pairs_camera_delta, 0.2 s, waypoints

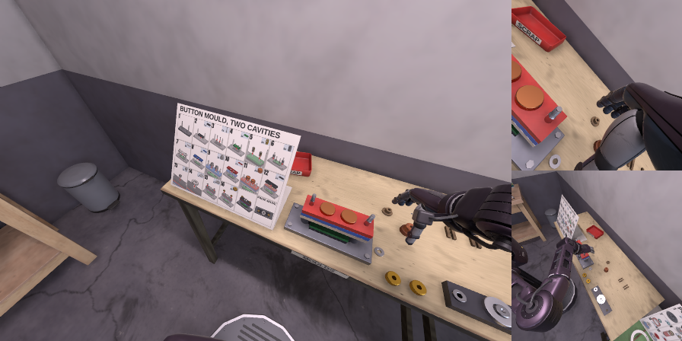R 327 108 415, 0 70 72, 26 -69 67, 81, tips 12 -9 103, 18 89 104, 3 89 106, -10 89 102, -23 85 87. Base. Camera 557, 0 -69 -72

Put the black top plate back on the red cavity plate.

position x=+67 y=+37 z=-19 rotation rx=+0.4 ry=-0.8 rz=-1.2 thumb thumb_x=+0 thumb_y=+1 thumb_z=+1 index index_x=+0 index_y=-3 index_z=+1 middle middle_x=+0 middle_y=-2 middle_z=+0 ring ring_x=+0 ring_y=-2 ring_z=+0 little little_x=+0 little_y=+2 little_z=-1 | base forward=+0 left=+0 turn_left=+0.0
